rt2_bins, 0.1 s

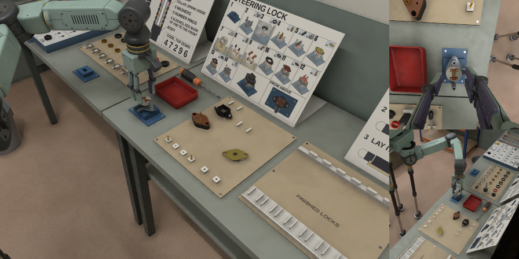R 664 -20 80, 0 0 -100, -100 7 0, 45. Base. Camera 154 -678 682, 55 49 -68, 66 -75 0

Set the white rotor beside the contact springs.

0 128 127 124 128 128 128 159 128 128 128
